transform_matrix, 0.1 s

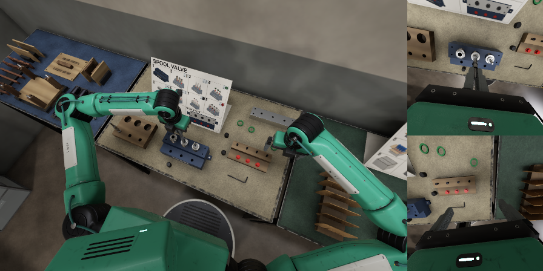R 504 -282 233, 0 0 -100, 0 -100 0, 110. L 476 132 233, 0 0 -100, -10 -100 0, 7. Base. Camera 209 -113 942, 36 18 -92, 31 -95 -7
right matrix: 1.000 0.000 0.004 0.504 0.000 -1.000 0.002 -0.282 0.004 -0.002 -1.000 0.233; gripper: 0.110
left matrix: 0.995 -0.097 0.000 0.476 -0.097 -0.995 0.002 0.132 0.000 -0.002 -1.000 0.233; gripper: 0.007
base: 0.000 0.000 0.000

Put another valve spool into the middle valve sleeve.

left matrix: 0.995 -0.097 -0.001 0.476 -0.097 -0.995 0.002 0.132 -0.001 -0.002 -1.000 0.228; gripper: 0.000
